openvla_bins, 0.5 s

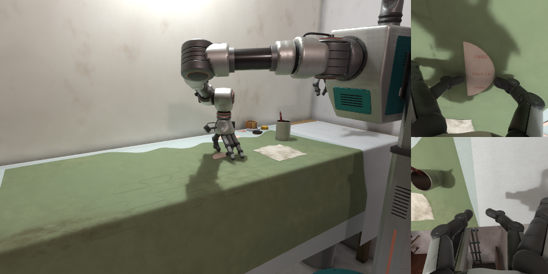R 588 -228 1468, -1 97 25, 85 -13 52, 23, tips 0 -22 145, 23 103 129, 0 19 147, -23 103 129. L 74 68 1218, -1 97 25, -51 -22 83, 50, tips 0 34 130, 23 -103 129, 0 -33 132, -23 -102 129. Base. Camera 382, 1 -97 -25

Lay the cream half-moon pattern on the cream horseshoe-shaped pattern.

128 128 128 128 128 128 47 128 128 128 128 128 128 128 128 128 128 128 128 128 137 130 128 128 128 101 128 128 128 128 128 128 128 128 128 128 128 128 128 128 128
